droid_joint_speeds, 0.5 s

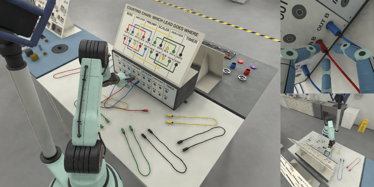R joints -41 40 108 -117 40 -34, 536 322 63, 79 0 -61, -61 -2 -79, 28, tips 0 -22 147, 19 10 146, -20 9 147. Torso joints 280. Base. Camera -130 -355 925, 52 46 -72, 66 -75 0

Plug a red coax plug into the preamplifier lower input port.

[-0.08, -0.14, 0.13, 0.23, 0.10, -0.05, 0.78, 0.000, 0.000, 0.000, -0.011, -0.004, -0.003, 0.015, -0.007, -0.004, 0.000, 0.000, 0.000, 0.000]
